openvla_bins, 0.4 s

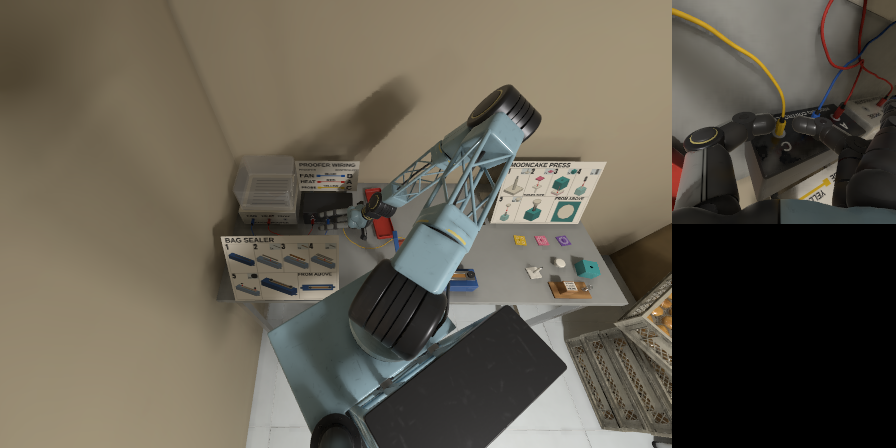R 38 8 1229, -49 28 82, -87 -12 -48, 20, tips 0 -23 158, 30 125 157, 0 20 160, -30 124 157. Base. Head -32 57. Camera 1094, 0 -54 -84

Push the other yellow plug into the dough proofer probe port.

132 126 121 128 128 128 32 128 128 128 128 128 128 128 128 128 128 128 128 128 128 128 128 128
